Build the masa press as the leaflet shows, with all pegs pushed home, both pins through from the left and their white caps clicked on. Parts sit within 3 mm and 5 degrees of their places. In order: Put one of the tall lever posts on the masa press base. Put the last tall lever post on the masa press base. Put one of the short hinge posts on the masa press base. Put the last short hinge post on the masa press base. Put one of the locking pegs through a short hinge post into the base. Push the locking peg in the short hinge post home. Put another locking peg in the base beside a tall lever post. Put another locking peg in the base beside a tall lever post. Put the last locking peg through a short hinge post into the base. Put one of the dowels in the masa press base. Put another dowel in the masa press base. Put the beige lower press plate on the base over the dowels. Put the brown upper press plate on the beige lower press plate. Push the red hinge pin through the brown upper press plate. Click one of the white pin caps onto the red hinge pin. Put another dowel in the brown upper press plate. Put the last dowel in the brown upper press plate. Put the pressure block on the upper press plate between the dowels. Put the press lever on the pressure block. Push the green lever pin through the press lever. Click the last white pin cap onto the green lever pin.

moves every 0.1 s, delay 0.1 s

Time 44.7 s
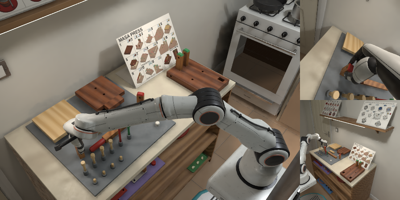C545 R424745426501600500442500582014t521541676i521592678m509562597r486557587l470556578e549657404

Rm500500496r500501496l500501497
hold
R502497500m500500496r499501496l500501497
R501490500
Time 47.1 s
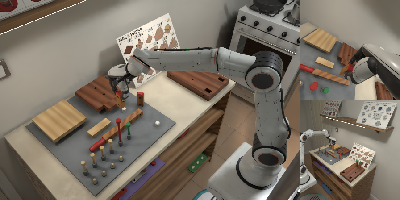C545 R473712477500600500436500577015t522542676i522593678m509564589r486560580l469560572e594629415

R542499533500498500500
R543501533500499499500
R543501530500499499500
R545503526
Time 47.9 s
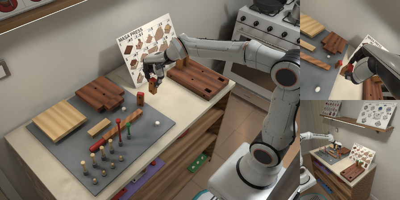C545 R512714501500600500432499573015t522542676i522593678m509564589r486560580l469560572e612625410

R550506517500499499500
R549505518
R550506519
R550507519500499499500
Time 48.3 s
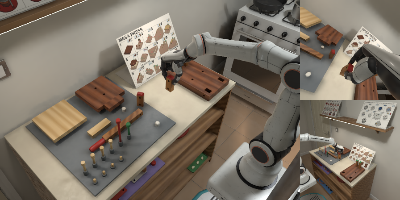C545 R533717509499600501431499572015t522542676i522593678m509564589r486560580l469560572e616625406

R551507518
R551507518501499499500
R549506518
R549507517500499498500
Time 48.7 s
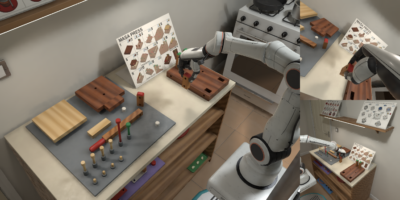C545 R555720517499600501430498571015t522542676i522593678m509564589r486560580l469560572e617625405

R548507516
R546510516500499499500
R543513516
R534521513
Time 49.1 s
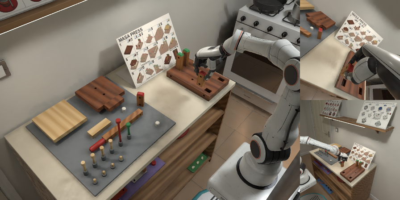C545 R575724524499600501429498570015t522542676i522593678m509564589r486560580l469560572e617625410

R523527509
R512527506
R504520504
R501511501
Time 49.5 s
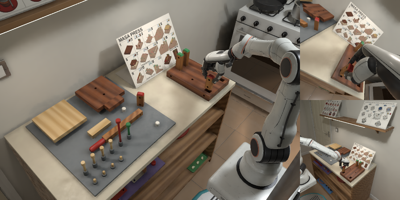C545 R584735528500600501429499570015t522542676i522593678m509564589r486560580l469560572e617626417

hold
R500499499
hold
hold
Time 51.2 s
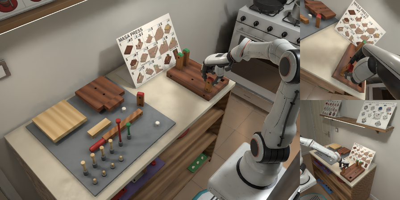C545 R583737528501600502427499569015t523542676i522593678m509564589r485561579l469560572e616626417

R500503499
R500503499
R501503499
R501502500
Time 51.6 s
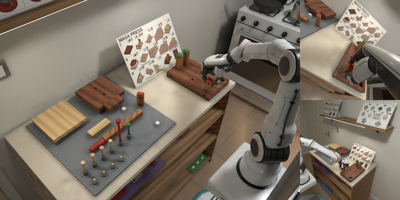C545 R583739528501600502427500569015t523542676i522593678m509564589r485561579l469560572e616626418

hold
hold
R500499499
hold
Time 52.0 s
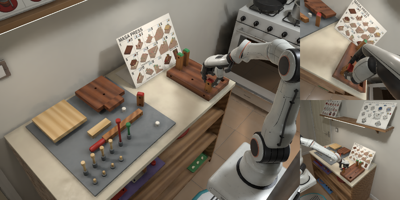C545 R583739528501600502427499569015t523542676i522593678m509564589r485561579l469560572e616626418

R500501499
R500502499
R500504499t502523493
R500506500
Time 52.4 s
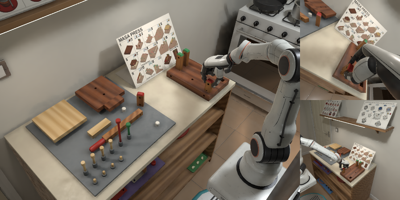C545 R583740528501600502427499569015t523542676i522593678m509564589r485561579l469560572e616626418

R500507500
R500507499
R500507499
R500506499
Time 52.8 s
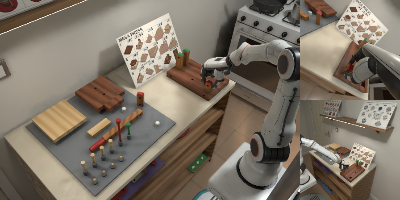C545 R583744528501600502427500569015t522542676i522593678m509564589r485561579l469560572e616626420

R500504499
R500503499
hold
hold
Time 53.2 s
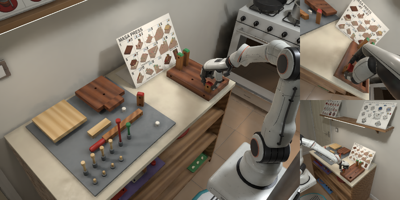C545 R583745528501600502427499569015t522542676i522593678m509564589r485561579l469560572e616626421

Rt501518495i502482495
Rt500506499i500494499
Rt500499500i500501500
hold
Rt501498500i501502500
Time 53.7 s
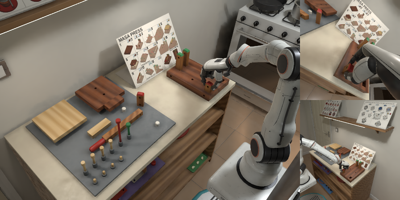C545 R583745528501600502427499569018t522540676i522594678m509564589r485561579l469560572e616627421

Rt501498500i501502500
Rt500494500i500505500m500499502r500499502l500499502
Rt499488500i499511500m500499508r501496504
Ri499509500m500497511r500498508l501497507
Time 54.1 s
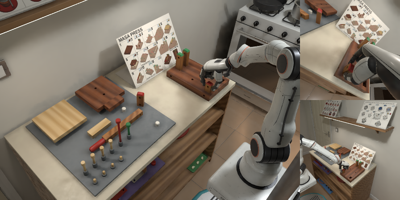C545 R583746527501600502427499569024t522536677i522599678m509563590r485560581l468559573e616627421

Rm499498510r500499506l502496506
Rm499500507r500500504l501498507
Rm500501505r500500503l501499506
Rr500500503l500501504
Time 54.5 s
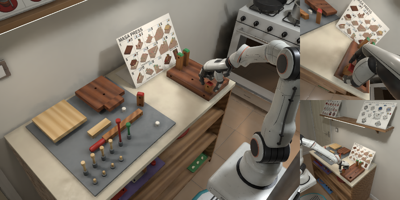C545 R583746527501600502427499569035t521527676i522606678m509561603r486558588l469555581e616627421

Rr500500503l501500502
R500498500r500500503
R500491500r500500503
R500481500
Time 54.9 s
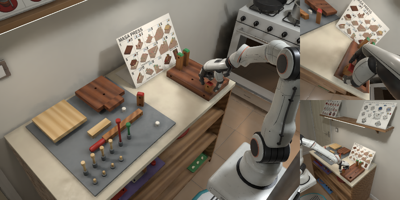C545 R583745528501600502427499569036t521527676i522606678m509562605r486557592l470555584e616626420

R499470499
R496463498500499500500
R487465496499498500500
R477471493499496500500
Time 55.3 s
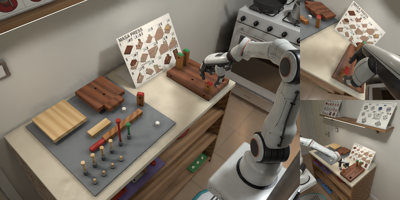C545 R582732527501600503427499568036t521527676i522606678m509562605r486558594l470555584e616625413

R465481489499494500500
R457489486499493500500
R453494484499492500500
R452495484500492501500
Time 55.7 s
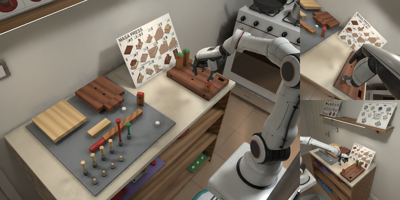C545 R566725522502600501421500561036t521527676i522606678m509562605r486558594l470555584e616625411

R451496483500492502500
R452495483499492501500
R453495485499492501500
R451496486500492502500
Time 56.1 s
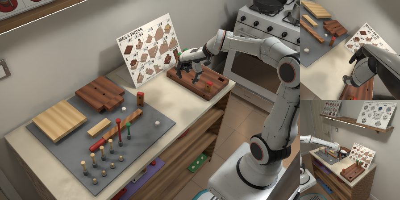C545 R545723515502600501414501551036t521527676i522606678m509562605r486558594l470555584e613626414

R452498489500492502500
R451499491500491501500
R450501494500491501500
R449501494500492502500
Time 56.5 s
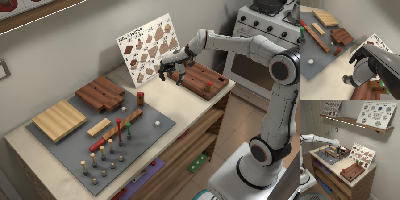C545 R524722511502600501408502540036t521527676i522606678m509562605r486558594l470555584e607627421

R449502494500492502500
R449503495500492502500
R453506495500493502500
R457511495500493502500
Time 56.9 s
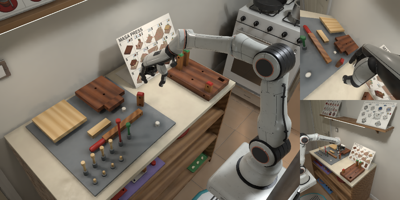C545 R501724508502600501404502528036t521527676i522606678m509562605r486558594l470555584e596631429

R470519496500495502500
R482527498500497502500
R494527499
R500522500
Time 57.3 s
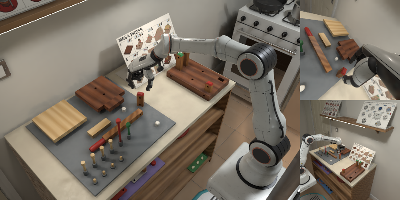C545 R489733507502600500402502522036t521527676i522606678m509562605r486558594l470555584e589635435

R503513500
hold
hold
hold
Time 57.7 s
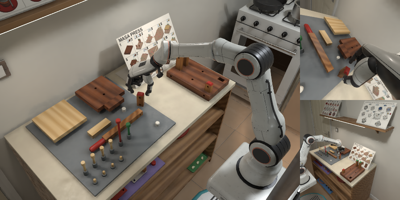C545 R490737507500600500402500522036t521527676i522606678m509562605r486558594l470555584e589635435

hold
hold
hold
R502499500
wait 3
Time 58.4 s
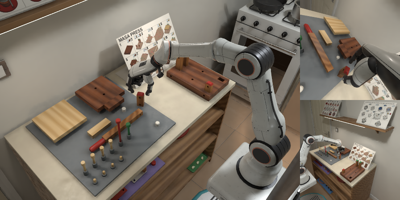C545 R490737507500600501402500522036t521527676i522606678m509562605r486558594l470555584e589635435

R502502500t500501500i500499500
R502504500t500507499i500493499m500500499r500500499l500500499
R502507499t500502500i500498500m500500501r500499500l500500501
R502509498501500500500t500506499i500494499m500500499r500500499l500500499
R502511499t501512498i501488498m500500496r500500496l500501497
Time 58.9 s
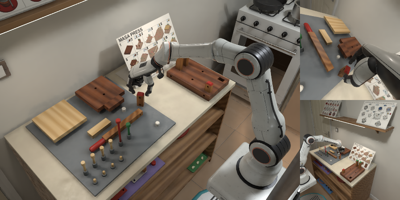C545 R490740507500600501402500522030t521530676i522603678m509562605r486557593l470555584e589636436

R502510500t500499500i500501500m500500501r500500501l501500500
R502508500r500500502l500500502
R501506500
R501503500t500497501
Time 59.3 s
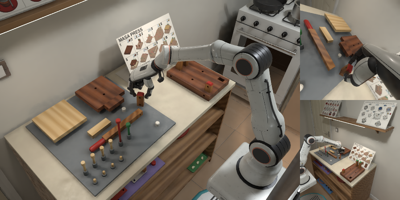C545 R491744507500600501402500522029t521531676i522602678m509562606r486557594l470555585e588636437

hold
hold
hold
Rt500504500i500499500
Rt500506500i500496500
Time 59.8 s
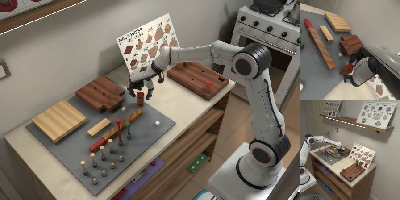C545 R491745507500600501402500522031t521530677i522603678m509562606r486557594l469556585e588636437

Rt500506500
Rt500505500i500496500
Rt500504500i500496500
Rt500504500
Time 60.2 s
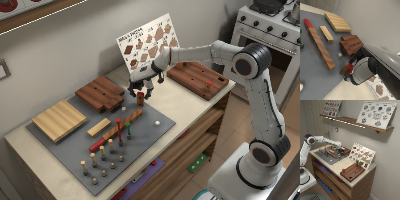C545 R491745507500600501402500522022t522537677i522599678m509562606r486557594l469556585e588636437

Rt500504500i500496500
Rt499504500i499496500
Rt499504500i499496500
Rt500504499i500497499m500500499l501500499
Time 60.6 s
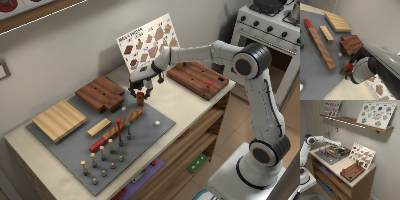C545 R491745507500600501402500522017t521541677i521595678m509562606r486557594l469556585e588636437

Rt502513496i502488497m500500496r500500497l501500497
Rt502522493i503479494m500499495r500500496l501501496
Rt502524493i503477493m500500495r500500496
Rt502523493i503476493m500500495r500500496l501501496
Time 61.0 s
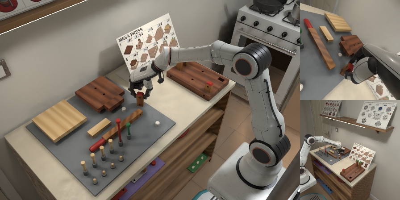C545 R491745507500600501402500522013t521543676i522595678m509561601r486557590l470556581e588636437

Rm500500495r500500496
Rm500500496r500501496l500501497
Rm500500496r500501496l500501497
Rm500500496r500501496l500501497
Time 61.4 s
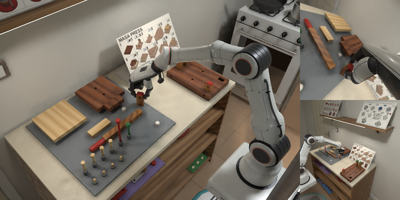C545 R491745507500600501402500522013t521543676i521594678m510562596r486558586l470557577e588636437

Rm500500496r500501496l500501497
R501497499m500501496r500501496l500501497
R501490499
R503481500m499502498r499502498l500501498
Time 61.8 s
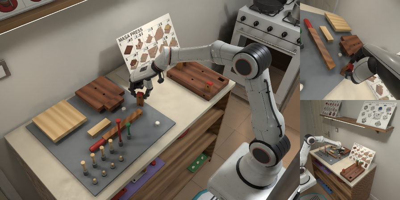C545 R491744507500600501402500522014t521543676i521594678m510562590r486559581l469559573e588636436

R507473502500501500500
R513468505500502500500
R525471509500504500500
R537477513500505500500
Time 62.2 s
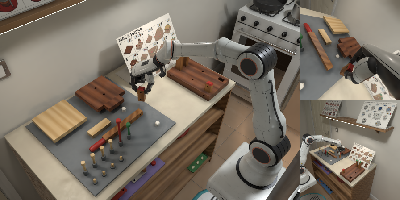C545 R494733508500600502403499524014t521543676i521594678m509564589r486560579l469560572e594633432

R545482515499506500500
R547485515499507499500
R548486516499507499500
R549485517500507499500
